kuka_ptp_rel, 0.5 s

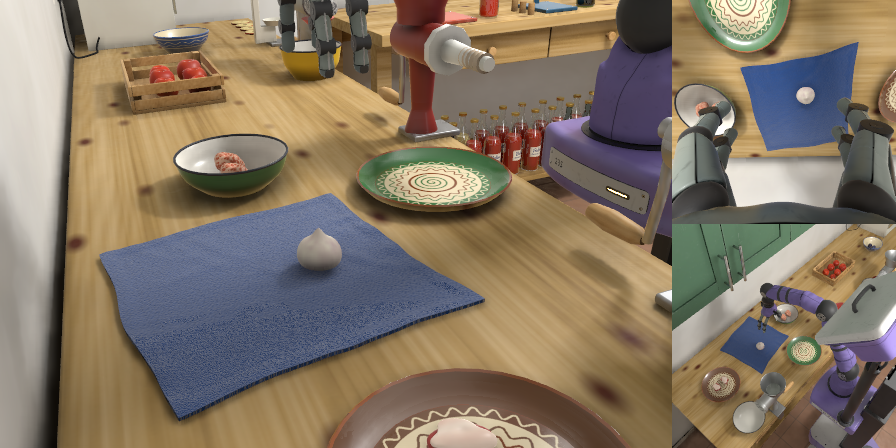R joints 1 23 6 84 -3 73 -84, 566 32 1076, 0 0 -100, 0 100 0, 120, tips 18 -68 147, 18 68 147, -18 68 147, -18 -68 147. Torso joints 513. Camera 784 679 1211, -29 -84 -46, -94 35 -4

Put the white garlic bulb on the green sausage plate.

PTP_REL {A1 -3.96, A2 8.39, A3 0.59, A4 2.10, A5 -1.47, A6 -10.41, A7 5.17}
GRIP(85.8)
SET_thumb({thumb_x 0.0, thumb_y 8.7, thumb_z -0.2})
SET_index({index_x 0.0, index_y -17.3, index_z -0.1})
SET_middle({middle_x 0.0, middle_y -17.3, middle_z -0.1})
SET_ring({ring_x 0.0, ring_y 17.2, ring_z -0.1})
